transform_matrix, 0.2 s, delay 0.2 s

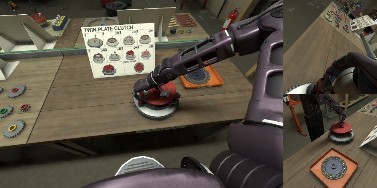R 412 -63 977, 0 0 -100, 29 96 0, 10, tips 12 29 104, 20 50 104, 4 52 105, -9 36 47, -18 35 42. Base. Head -10 55. Camera 121 -14 1428, 56 -10 -82, -17 -98 0
matrix: -0.956 0.295 -0.003 0.412 0.295 0.956 0.001 -0.063 0.003 0.000 -1.000 0.977; gripper: 0.010; thumb: 0.012 0.029 0.104; index: 0.020 0.050 0.104; middle: 0.004 0.052 0.105; ring: -0.009 0.036 0.047; little: -0.018 0.035 0.042
base: 0.000 0.000 0.000
head: -0.174 0.960

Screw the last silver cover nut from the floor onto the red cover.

matrix: -0.779 0.627 -0.008 0.412 0.627 0.779 -0.001 -0.063 0.005 -0.005 -1.000 0.976; gripper: 0.000; thumb: 0.012 0.038 0.100; index: 0.019 0.046 0.103; middle: 0.004 0.043 0.101; ring: -0.009 0.035 0.047
